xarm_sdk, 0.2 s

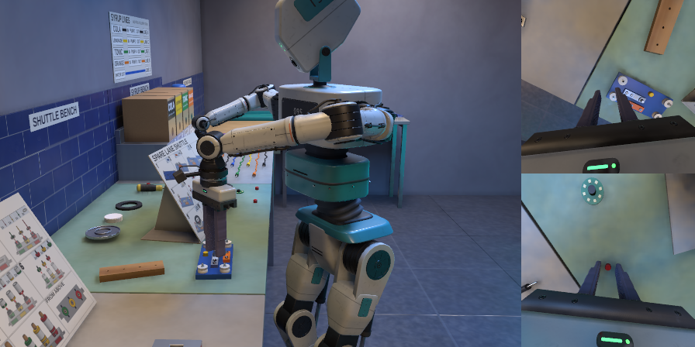R 237 -576 18, 0 0 -100, 91 41 0, 35. L 530 225 88, 0 0 -100, 14 -99 0, 34. Base. Camera 980 1285 565, -46 -85 -24, -88 48 -1
right.set_servo_cartesian([237.0, -576.0, 17.6, -180.0, -0.2, 114.1])
right.set_gripper_position(230)
left.set_servo_cartesian([529.8, 224.8, 88.2, 179.8, 0.1, 8.1])
left.set_gripper_position(227)
base.move(0.0, 0.0, 0.0)

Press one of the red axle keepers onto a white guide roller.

right.set_servo_cartesian([236.8, -576.0, 15.1, -180.0, -0.1, 114.0])
right.set_gripper_position(0)
left.set_servo_cartesian([529.8, 224.8, 88.1, 179.8, 0.1, 8.1])
